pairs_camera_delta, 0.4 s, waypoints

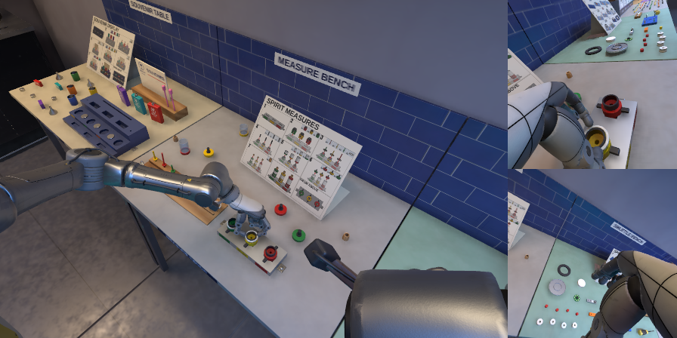R 180 191 362, -1 70 72, 86 -35 36, 104, tips 9 -10 133, 25 112 135, 7 113 135, -11 113 131. L -5 213 955, 2 89 45, -100 2 1, 20, tips 15 -24 123, 18 -73 124, 7 -48 72, -11 -45 65. Base. Camera 892, 1 -70 -72

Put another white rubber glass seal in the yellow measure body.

R: position x=+0 y=+0 z=+0 thumb thumb_x=+0 thumb_y=+0 thumb_z=+0 | L: position x=+0 y=+6 z=+6 rotation rx=+0.1 ry=-0.1 rz=+0.1 grip=-15 thumb thumb_x=+0 thumb_y=-4 thumb_z=-1 index index_x=+0 index_y=+4 index_z=+0 middle middle_x=+0 middle_y=+0 middle_z=+0 ring ring_x=+0 ring_y=+0 ring_z=+0 | base forward=+0 left=+0 turn_left=+0.0
